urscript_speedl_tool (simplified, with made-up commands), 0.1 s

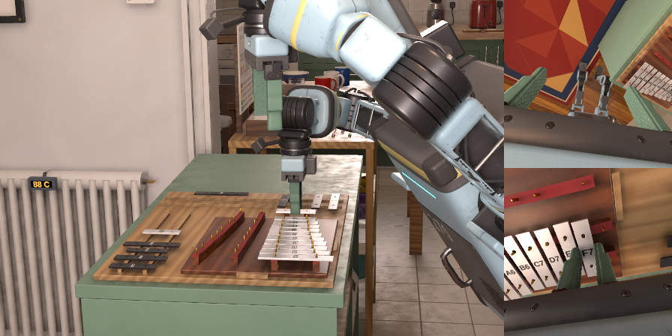R 81 537 1747, 0 100 0, 17 0 99, 19. L 16 235 1240, 0 100 0, -15 0 99, 110. Base. Camera 600, -1 25 97, 100 3 0

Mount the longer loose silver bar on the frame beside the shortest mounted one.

right: speedl(in_tool([0.001, 0.000, 0.018, 0.00, 0.00, 0.00]), a=5)
right: rq_move(255)
left: speedl(in_tool([0.000, 0.000, 0.000, 0.00, 0.00, 0.00]), a=5)
left: rq_move(0)
set_base([0.000, 0.000, 0.00])
